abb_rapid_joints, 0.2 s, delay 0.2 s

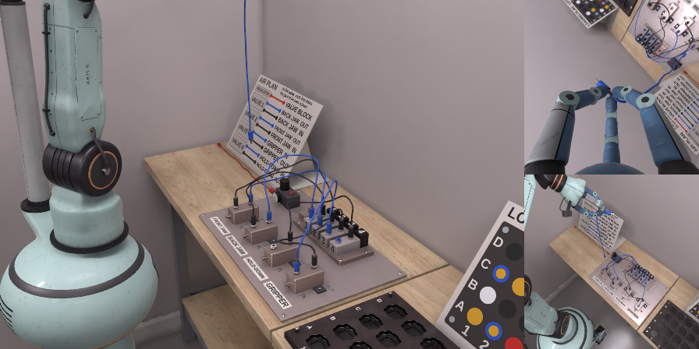R joints -24 -3 71 -45 96 -71, 426 -9 644, 39 -57 -72, 20 82 -54, 7, tips 0 -15 147, 9 5 148, -9 5 147. Torso joints 318. Camera -279 -1015 755, 53 73 -44, 81 -59 -2
MoveAbsJ [-24.4,-3.1,71.1,-45.0,95.7,-71.0], vmax, fine, tool0;
g_MoveTo 7.4;
Set_thumb [0.0,-15.2,146.5];
Set_index [8.5,4.7,147.6];
Set_middle [-8.9,4.8,147.4];
Set_torso [318.2];

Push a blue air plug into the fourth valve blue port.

MoveAbsJ [-15.7,-7.3,75.6,-42.8,90.2,-76.6], vmax, fine, tool0;
g_MoveTo 4.6;
Set_thumb [0.0,-15.4,146.9];
Set_index [7.0,4.4,146.0];
Set_middle [-7.4,3.7,146.2];
